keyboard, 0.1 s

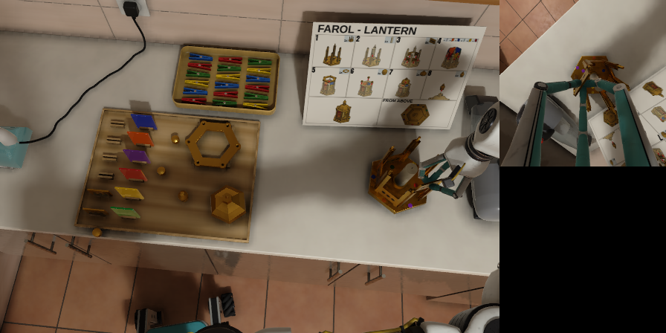R 419 972 338, -7 100 1, -30 -3 95, 0, tips 0 -9 199, 4 3 199, -4 3 199. Base. Camera 2041, 0 93 36, 100 0 0

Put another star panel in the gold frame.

> a1 f2 l1 z9
